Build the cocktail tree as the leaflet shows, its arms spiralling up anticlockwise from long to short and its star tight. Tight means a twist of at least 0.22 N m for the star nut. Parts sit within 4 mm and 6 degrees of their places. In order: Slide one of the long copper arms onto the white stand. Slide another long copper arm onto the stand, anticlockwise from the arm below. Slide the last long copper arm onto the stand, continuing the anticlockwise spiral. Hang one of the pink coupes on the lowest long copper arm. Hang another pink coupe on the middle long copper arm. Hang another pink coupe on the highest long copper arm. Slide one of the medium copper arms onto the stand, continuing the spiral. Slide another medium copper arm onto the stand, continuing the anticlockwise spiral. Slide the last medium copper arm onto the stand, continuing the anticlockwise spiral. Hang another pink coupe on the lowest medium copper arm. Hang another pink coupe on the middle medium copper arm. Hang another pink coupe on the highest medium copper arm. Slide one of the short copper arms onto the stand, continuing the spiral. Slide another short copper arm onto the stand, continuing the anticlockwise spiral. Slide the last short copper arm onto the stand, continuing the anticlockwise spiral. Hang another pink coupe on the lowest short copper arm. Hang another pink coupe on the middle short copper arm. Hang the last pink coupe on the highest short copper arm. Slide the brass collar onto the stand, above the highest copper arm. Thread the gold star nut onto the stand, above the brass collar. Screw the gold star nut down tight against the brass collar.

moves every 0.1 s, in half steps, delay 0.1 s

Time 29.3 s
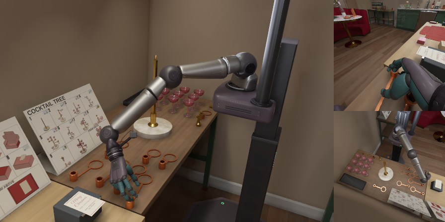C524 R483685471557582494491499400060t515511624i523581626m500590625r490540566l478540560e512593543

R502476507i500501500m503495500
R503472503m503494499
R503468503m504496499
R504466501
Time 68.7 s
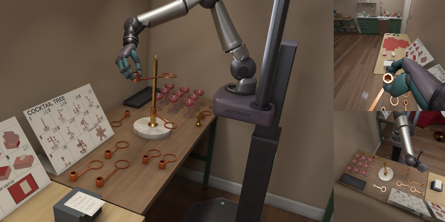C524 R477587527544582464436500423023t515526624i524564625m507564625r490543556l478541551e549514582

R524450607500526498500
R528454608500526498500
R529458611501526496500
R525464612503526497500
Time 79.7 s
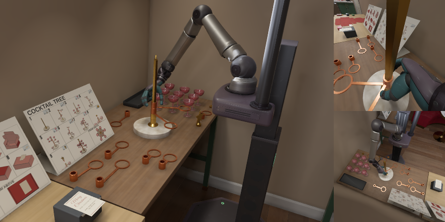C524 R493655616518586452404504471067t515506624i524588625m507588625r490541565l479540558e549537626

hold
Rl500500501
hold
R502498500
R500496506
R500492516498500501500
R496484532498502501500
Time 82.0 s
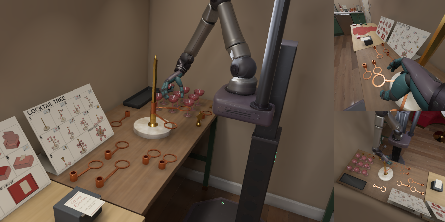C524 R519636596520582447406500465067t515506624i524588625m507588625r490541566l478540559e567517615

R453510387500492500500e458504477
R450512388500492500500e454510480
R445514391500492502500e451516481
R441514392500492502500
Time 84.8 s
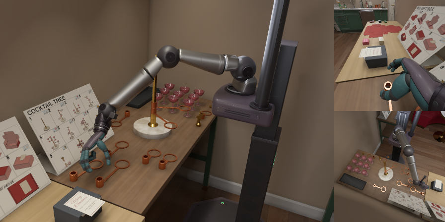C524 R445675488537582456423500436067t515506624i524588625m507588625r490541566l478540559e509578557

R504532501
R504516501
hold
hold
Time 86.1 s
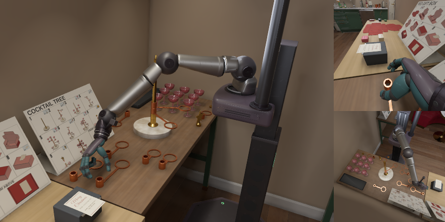C524 R445679488537582456423500436067t515506624i524588625m507588625r490541566l478540559e509582557

R503516503
R505524505
R505530505
R504532507
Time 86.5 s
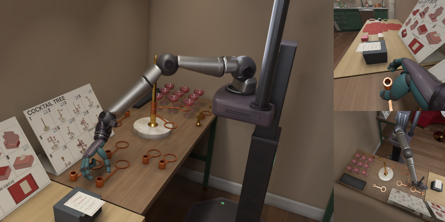C524 R445682488537582456423500436067t515506624i524588625m507588625r490541566l478540559e508586557

R503530503
R503528503
R502520500
R502514500
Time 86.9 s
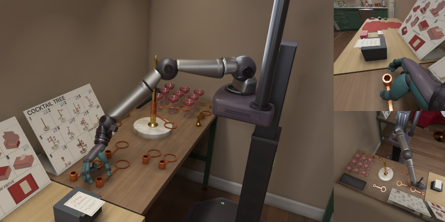C524 R445687489537582456423500436067t515506624i524588625m507588625r490541566l478540559e508589557

R500506500
hold
R504500501
hold
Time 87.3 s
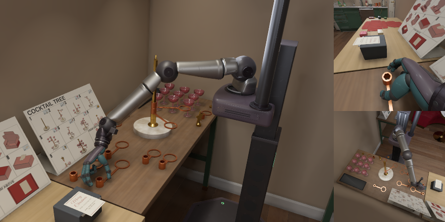C524 R445689489537582456423500436067t515506624i524588625m507588625r490541566l478540559e509592557

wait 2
Rt500507500i500494500m500495500
hold
Ri500494500m500495500
Rt500505500i500494500m500495500
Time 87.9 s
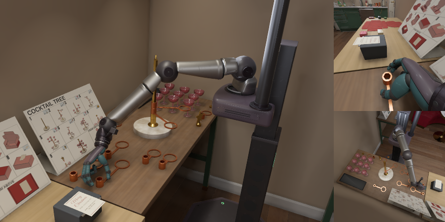C524 R445689489537582456423500436059t515510624i524583625m507584625r490541566l478540559e509592557

Rt500504500m500495500
Rt500504500i500495500m500495500
Rt500504500i500495500m500495500
Rm500495500
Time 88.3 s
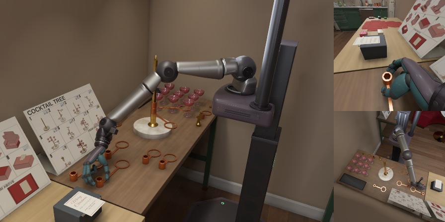C524 R445689489537582456423500436048t515515624i524577625m507579625r490541566l478540559e509592557

Rt500504500i500496500m500495500
Ri500496500m500495500
Rt499504500i500496500m500495500
Ri500496500m500495500
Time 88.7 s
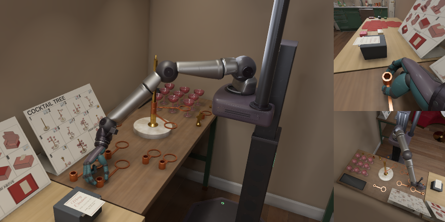C524 R445689489537582456423500436038t516519624i524572625m507572625r490541566l478540559e509592557

Rt500504500i500499500m500495500
Rt500504500i500501500m500495500
Rt500504500m499500500
Rt500504500
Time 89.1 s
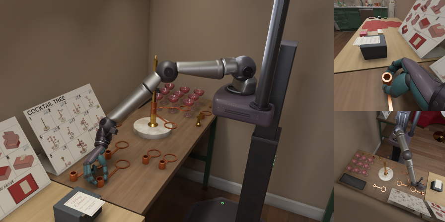C524 R445689489537582456423500436030t515523624i524570625m507567626r490541566l478540559e509592557

Rt501500500m500498499
Rt501509498i499495499m500493498r500500498l501500499
Rt501514496i499493498m500491497r500500497l501500497
Ri499493499
Rt501515496i499494499m500491497r500500497
Rt502518495i499493499m500489496r500500497l500500498
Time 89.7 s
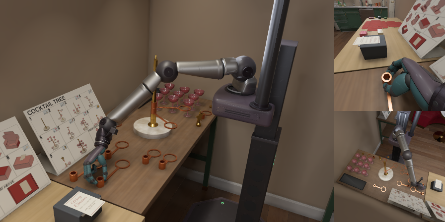C524 R445689489537582456423500436026t515527624i524568625m506566625r490540563l479540557e509592557

Rt502521494i499491498m500488496l500500498
Rr500500497l500501498
Ri499491498m499487496l501501498
Rm499487495r500501497l500501498
hold
R504490501r500501498l500500498
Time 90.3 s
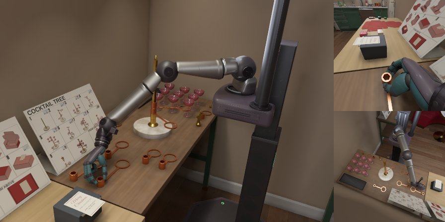C524 R445689489536582456423500436024t515527624i524567625m506566626r490541559l479541553e509592557

R504482501
R504468501
R503456503t503524492i498489497m500486494r500501499l500501499
R503438503t503523493i498490497m500487495e500446500
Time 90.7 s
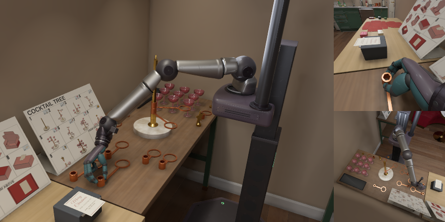C524 R446688489537582456423500436024t515527624i524568625m506565625r490541557l479541552e508590557

R505426503t504525491i498488496m500486494e502434499
R505412503t505528489i498487496m499485493r499501499
R509400504t506530488i498487496
R510390509
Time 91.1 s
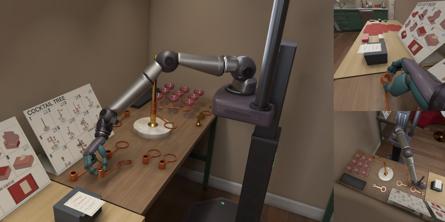C524 R446676489536582455423500436022t514528624i523567625m506563625r490542556l478542551e509579558

R514382512
R514380516
R516380519
R516382527
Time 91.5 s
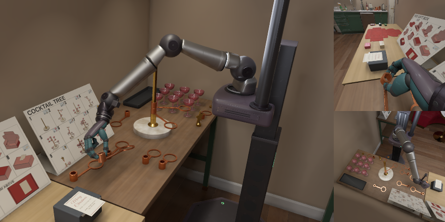C524 R448658490536582455423499436021t515529624i523567625m505563625r490543556l478542551e512562561

R518382534500500498500e539410510
R521384538
R524386541
R526388544
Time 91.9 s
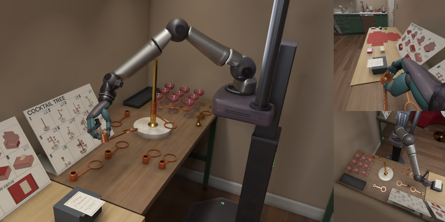C524 R450638495536582455423500437021t515529624i523568625m505563625r489543556l478542551e518546563

R527390548t504528489i498485496
R524390550
R525390548
R526392550502502500500
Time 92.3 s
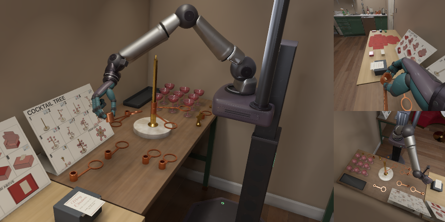C524 R454617504536582455423500437021t514529624i523568625m505563625r489543556l478542551e529530569

R531392549
R532396554e559444513
R531400557500500498500e555450512
R531406566e552456513
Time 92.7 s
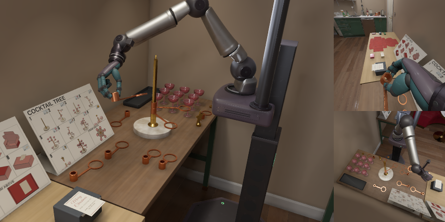C524 R459600512535582455422500438021t514529623i523568625m505563625r489543556l478542551e540519571

R530410576
R534418583
R535426589
R538436594
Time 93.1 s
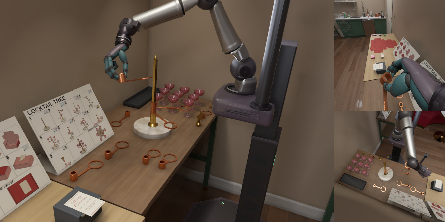C524 R464585525536582455422500438021t514529623i523568625m505563625r489543556l478542551e549513575

R537444598
R538454603500502498500
R539462607
R540472609
